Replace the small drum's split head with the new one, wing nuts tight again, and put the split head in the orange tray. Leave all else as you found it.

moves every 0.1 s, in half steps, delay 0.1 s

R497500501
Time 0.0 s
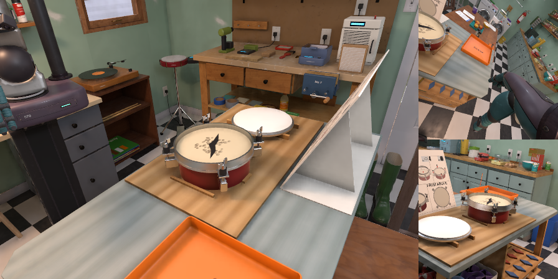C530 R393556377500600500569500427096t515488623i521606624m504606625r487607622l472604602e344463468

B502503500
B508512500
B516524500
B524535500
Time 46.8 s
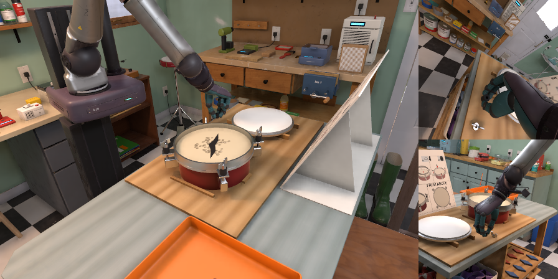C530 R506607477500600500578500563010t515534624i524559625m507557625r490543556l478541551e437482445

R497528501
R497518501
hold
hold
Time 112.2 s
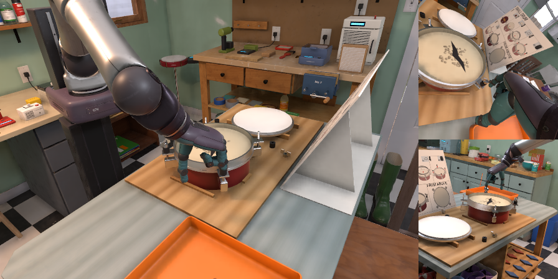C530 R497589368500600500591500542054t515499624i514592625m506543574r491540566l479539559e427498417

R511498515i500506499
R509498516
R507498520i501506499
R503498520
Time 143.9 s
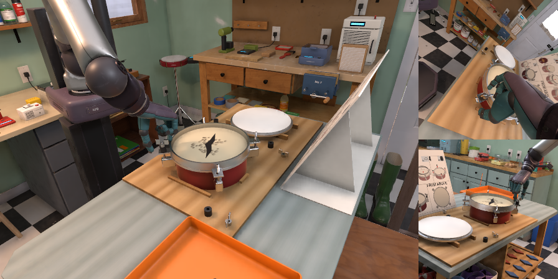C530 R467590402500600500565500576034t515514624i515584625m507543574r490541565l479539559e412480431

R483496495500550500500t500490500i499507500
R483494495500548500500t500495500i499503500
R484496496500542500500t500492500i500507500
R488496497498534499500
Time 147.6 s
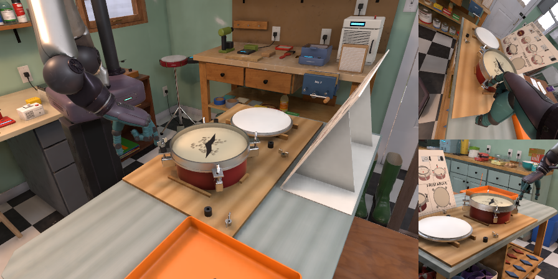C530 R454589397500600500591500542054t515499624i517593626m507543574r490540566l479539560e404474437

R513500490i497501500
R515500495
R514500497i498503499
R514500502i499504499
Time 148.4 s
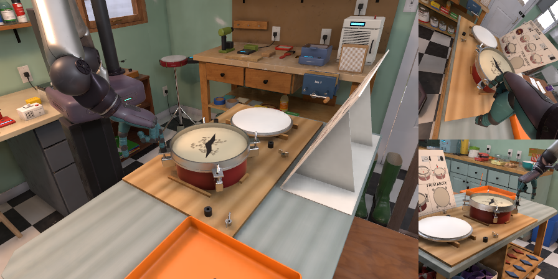C530 R458589396500600500591500541053t515499624i513591626m507543574r490540566l479539560e406475436

R506498517i501507498
R505498519i501507498
R502498522i501507498
R500498522i502506499
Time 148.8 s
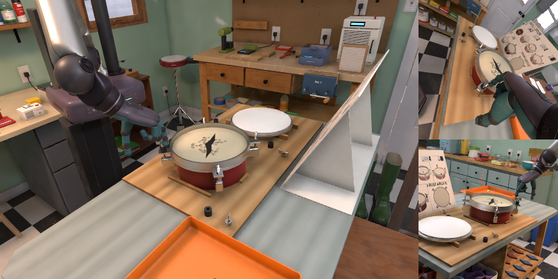C530 R460589398500600500591500540055t515499624i513594625m507543574r490540566l479539560e406475437

R497498523
R496498520i503503500
R493498519i503501501
R491498518i503499501
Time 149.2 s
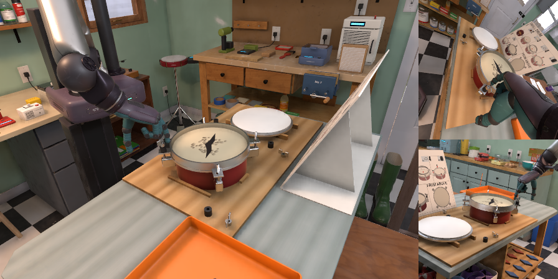C530 R460589400500600500592500540057t515499624i514599624m507543574r490540566l479539560e406474439

R488500514i502497501
R486500514i502496501
R484500513i501496501
R483500510i501495501
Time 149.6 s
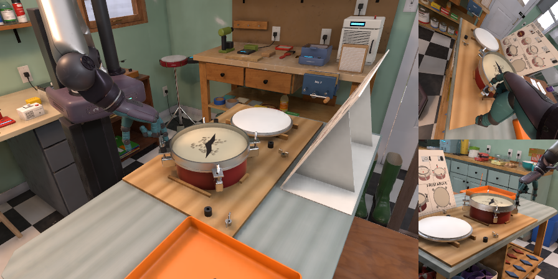C530 R458589402500600500591500540057t515499624i515599625m507543574r490540566l479539560e405473440

R483500506i501494501
R482500501
R482498497i501494501
R483498493
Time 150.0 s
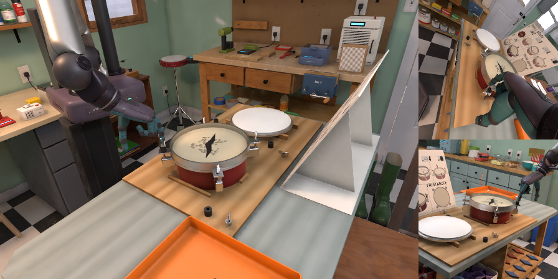C530 R456589403500600500591500541056t515499624i516597625m507543574r490540566l479539560e404472441

R487498490i500494501
R489500489
R490500487i499494501
R493500486
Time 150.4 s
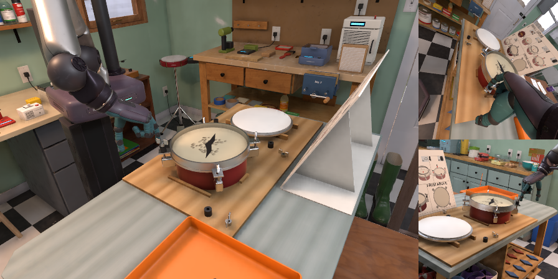C530 R454589402500600500591500541055t515499624i516595625m507543574r490540566l479539560e404473440

R495498485
R497498486
R500498485i498497500
R502498486i498498500
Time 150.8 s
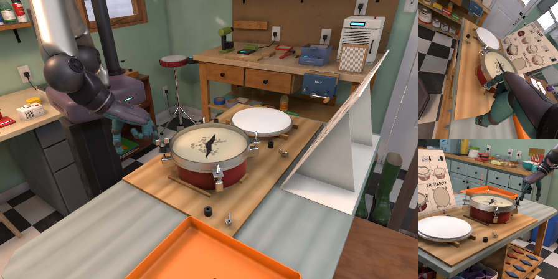C530 R453589399500600500591500541054t515499624i516592626m507543574r490540566l479539560e404473439

R506498485i498499500
R507498488
R509500489i498501500
R510500491
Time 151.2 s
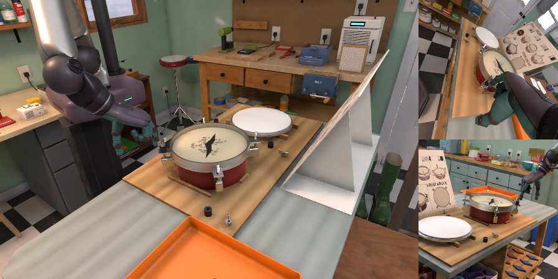C530 R454589397500600500591500541053t515499624i516591626m507543574r490540566l479539560e404474437

R512500492i498502499
R513498494i498503499
R513498499i498504499
R514498502i498505499
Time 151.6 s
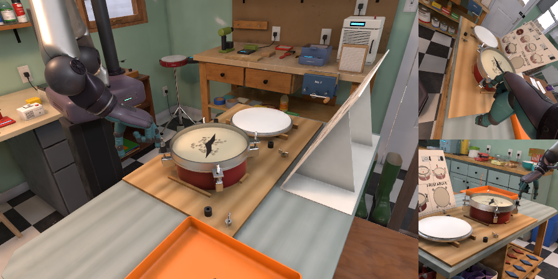C530 R456589396500600500591500541053t515499624i515590626m507543574r490540566l479539560e405475436

R515498506i499506499
R514498508i499506499
R513498512i499507499
R511498515i500507499
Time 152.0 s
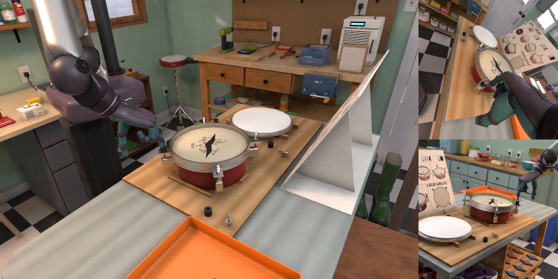C530 R458589396500600500591500541053t515499624i514591626m507543574r490540566l479539560e406475436

R510498517
R507498520i501506498
R504498521i501506498
R500498522
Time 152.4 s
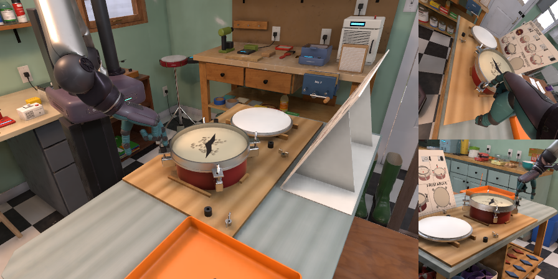C530 R460589398500600500591500540055t515499624i513594625m507543574r490540566l479539560e406475437

R498498521i502505499
R496498520
R494498519i503501501
R491498518
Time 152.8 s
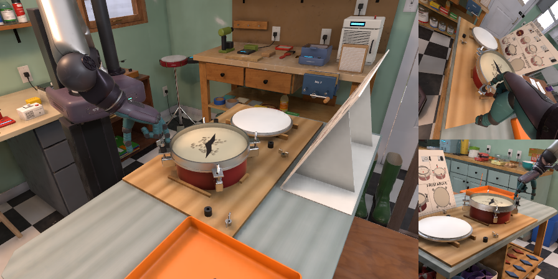C530 R460589400500600500592500540057t515499624i514599624m507543574r490540566l479539560e406474439

R489498517i503498501
R488500514i502496501
hold
Ri501495501
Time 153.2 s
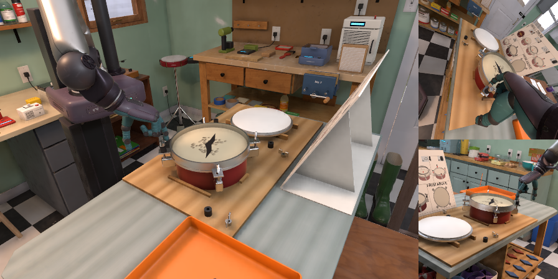C530 R458589403500600500591500540057t515499624i515599625m507543574r490540566l479539560e405473440

Ri501495501
Ri501494501
hold
Ri501495501
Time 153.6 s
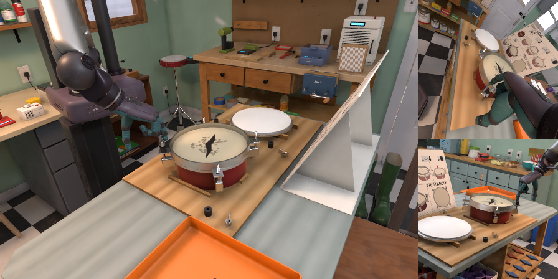C530 R458589403500600500591500541056t515499624i516596625m507543574r490540566l479539560e405473440

Ri500495501
hold
Ri500495501
hold
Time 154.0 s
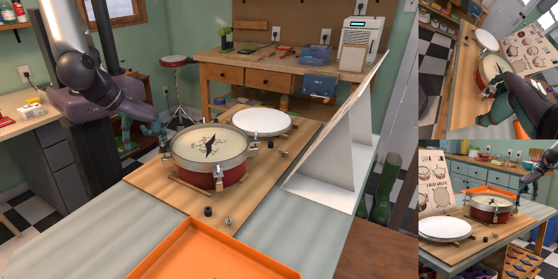C530 R458589403500600500591500541055t515499624i515595625m507543574r490540566l479539560e405473440

R496498500
R490500503i500495501
R486500503
R483500504
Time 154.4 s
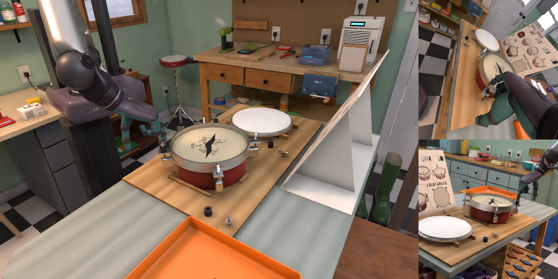C530 R458589403500600500591500541055t515499624i515594626m507543574r490540566l479539560e405473440

R482500501
R483500500
R482500497
R483500493i500495500
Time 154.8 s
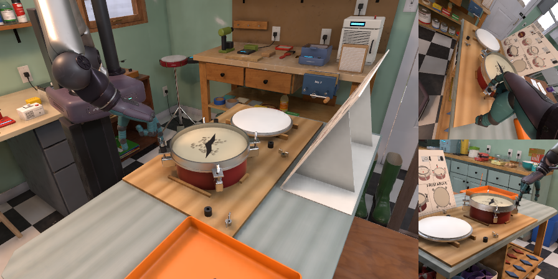C530 R455589403500600500591500541055t515499624i515594626m507543574r490540566l479539560e404472441

R486500492
R489500489i500496500
R491498485
R493498484i499498500
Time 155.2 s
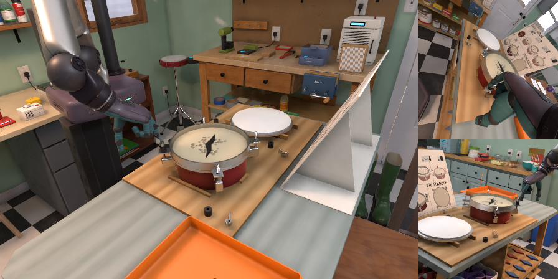C530 R454589402500600500591500541054t515499624i516592626m507543574r490540566l479539560e403473440

R496498483i499499500
R500498485
R502498486i499500500
R503498486
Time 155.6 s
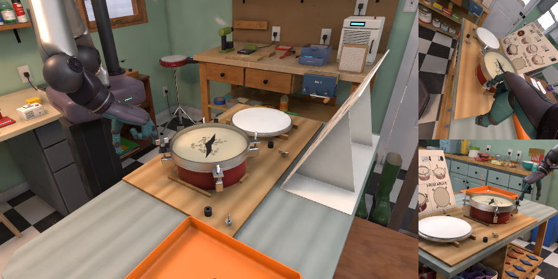C530 R453589399500600500591500541054t515499624i516592626m507543574r490540566l479539560e403473439

R505498487i498500500
R506498490i498501500
R510498491
R512498492i497501499
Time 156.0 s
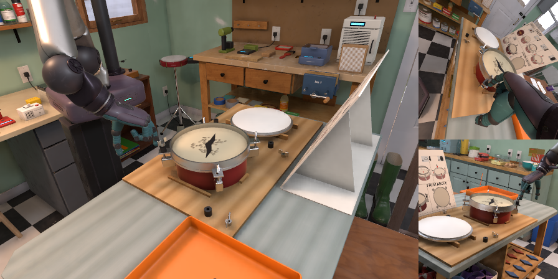C530 R454589397500600500591500541054t515499624i516593626m507543574r490540566l479539560e404474437

R516498493
R517500496i497503499
R515500500i498504499
R514498503i499505499
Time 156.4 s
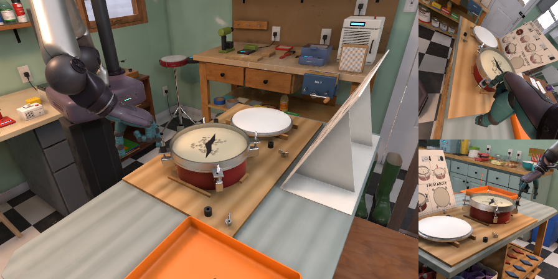C530 R456589396500600500591500541053t515499624i514591625m507543574r490540566l479539560e405475436

R515498506i499505499
R513498510i499506499
R512498513i500507499
R509498516
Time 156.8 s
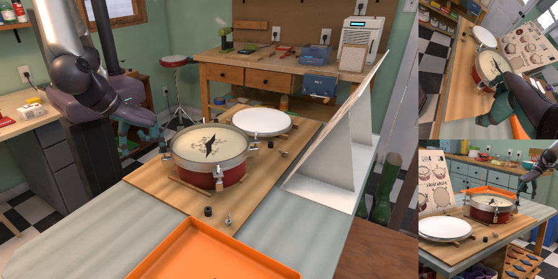C530 R458589396500600500591500541053t515499624i514592625m507543574r490540566l479539560e405475436

R508498518i501507499
R505498519i501507499
R503500520
R500500522i502506499
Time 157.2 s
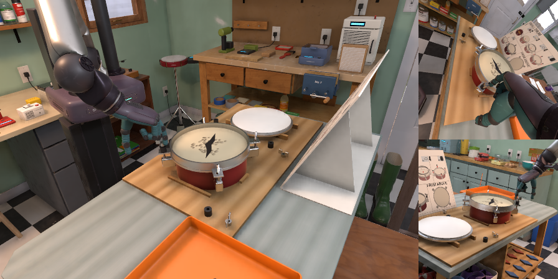C530 R460589398500600500592500540055t515499624i513595625m507543574r490540566l479539560e405474437

R497500523i502504500
R494500521i503503500
R492500520i503500500
R490500520i503498501
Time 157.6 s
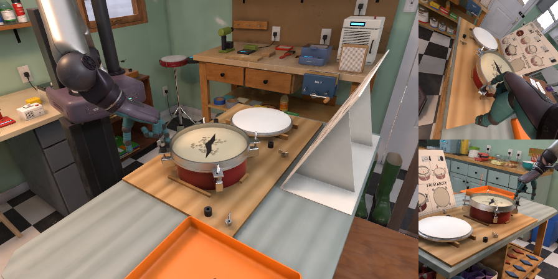C530 R459589401500600500592500540057t515499624i514600625m507543574r490540566l479539560e405474439

R487500516i502497501
R486500514i502496501
R484500509i502495501
R484498507i501495501
